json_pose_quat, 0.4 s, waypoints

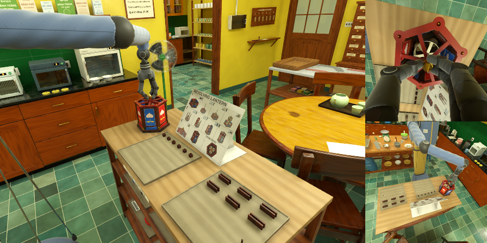R 896 84 214, 0 -1 -100, 100 6 0, 10, tips 0 -17 176, 15 10 176, -15 20 179. Base. Camera 307 -1088 679, 52 72 -45, 80 -60 -5
{"arm": {"position": [0.896, 0.084, 0.214], "rotation": [0.004, 0.684, 0.729, -0.004], "gripper": 0.010, "thumb": [0.000, -0.017, 0.176], "index": [0.015, 0.010, 0.176], "middle": [-0.015, 0.020, 0.179]}, "base": [0.000, 0.000, 0.000]}

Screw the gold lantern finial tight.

{"arm": {"position": [0.895, 0.084, 0.213], "rotation": [0.007, 0.798, 0.602, -0.005], "gripper": 0.011, "thumb": [0.000, -0.020, 0.176], "index": [0.015, 0.012, 0.176], "middle": [-0.015, 0.021, 0.179]}}
